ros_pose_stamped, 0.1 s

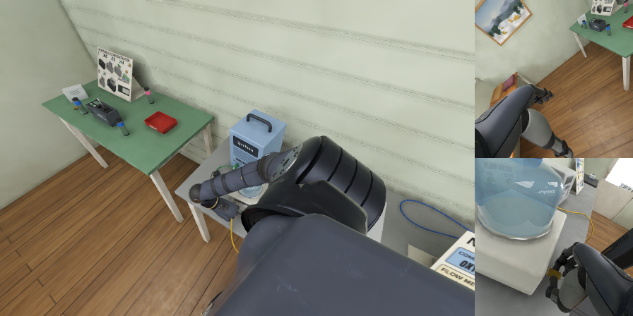R 307 -372 31, 3 -29 -96, -100 -10 0, 2, tips 17 35 105, 18 57 108, 6 45 63, -10 43 56, -22 42 51. L 430 220 573, 0 0 -100, -100 0 0, 96, tips 15 12 123, 21 -106 124, 4 -106 125, -13 -107 122, -28 -104 102. Base. Head -58 50. Camera 91 -63 845, 34 -55 -76, -85 -53 0
right_pose: {position: {x: 0.3073, y: -0.3718, z: 0.0309}, orientation: {x: 0.733, y: -0.664, z: 0.109, w: 0.099}}
right_gripper: {position: 0.0016}
right_thumb: {thumb_x: 0.0171, thumb_y: 0.0346, thumb_z: 0.1055}
right_index: {index_x: 0.0184, index_y: 0.0572, index_z: 0.1076}
right_middle: {middle_x: 0.0062, middle_y: 0.0454, middle_z: 0.0630}
right_ring: {ring_x: -0.0105, ring_y: 0.0428, ring_z: 0.0556}
right_little: {little_x: -0.0220, little_y: 0.0421, little_z: 0.0505}
left_pose: {position: {x: 0.4298, y: 0.2197, z: 0.5732}, orientation: {x: 0.707, y: -0.707, z: 0.000, w: 0.001}}
left_gripper: {position: 0.0960}
left_thumb: {thumb_x: 0.0151, thumb_y: 0.0120, thumb_z: 0.1231}
left_index: {index_x: 0.0211, index_y: -0.1057, index_z: 0.1242}
left_middle: {middle_x: 0.0040, middle_y: -0.1062, middle_z: 0.1253}
left_ring: {ring_x: -0.0125, ring_y: -0.1069, ring_z: 0.1216}
left_little: {little_x: -0.0281, little_y: -0.1044, little_z: 0.1022}
base: {forward: 0.0000, left: 0.0000, turn_left: 0.000}
head: {pan: -1.011, tilt: 0.872}

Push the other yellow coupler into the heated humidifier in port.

right_pose: {position: {x: 0.3080, y: -0.3784, z: 0.0308}, orientation: {x: 0.733, y: -0.664, z: 0.110, w: 0.099}}
right_gripper: {position: 0.0000}
right_thumb: {thumb_x: 0.0220, thumb_y: 0.0572, thumb_z: 0.0918}
right_index: {index_x: 0.0239, index_y: 0.0353, index_z: 0.0927}
right_middle: {middle_x: 0.0062, middle_y: 0.0446, middle_z: 0.0637}
right_ring: {ring_x: -0.0107, ring_y: 0.0428, ring_z: 0.0554}
right_little: {little_x: -0.0213, little_y: 0.0411, little_z: 0.0512}
left_pose: {position: {x: 0.4300, y: 0.2180, z: 0.5735}, orientation: {x: 0.707, y: -0.707, z: 0.000, w: 0.000}}
base: {forward: -0.0001, left: 0.0000, turn_left: 0.000}
head: {pan: -1.008, tilt: 0.871}
